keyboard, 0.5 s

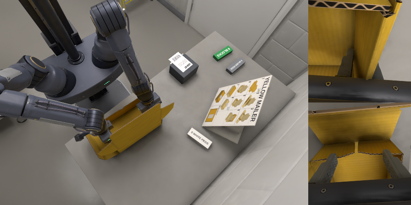R -219 878 209, -1 100 1, -59 -2 81, 80. L 0 941 329, 26 93 -26, 81 -7 58, 20. Base. Camera 964, 0 92 39, 100 0 0

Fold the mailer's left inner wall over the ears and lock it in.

R> w1 z2 L> a1 f10 x2
